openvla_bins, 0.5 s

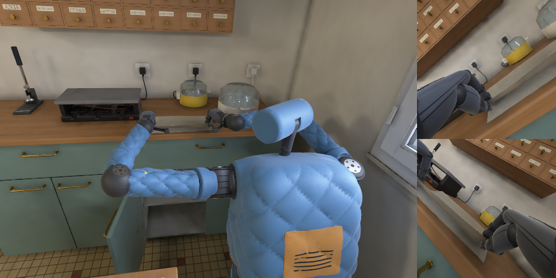R 1 -78 1209, -33 41 85, -36 -89 29, 0, tips 17 40 124, 24 52 125, 6 49 126, -13 48 121. L -274 -63 1158, -13 39 91, 10 92 -38, 0, tips 14 -39 124, 24 -49 124, 6 -50 126, -13 -48 121. Camera 1462, 5 -86 -51

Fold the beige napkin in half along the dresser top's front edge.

129 127 123 128 128 128 118 127 101 131 130 152 129 128 150 129 126 147 127 129 128 123 128 128 128 122 128 155 131 130 103 130 128 106 129 126 110 128
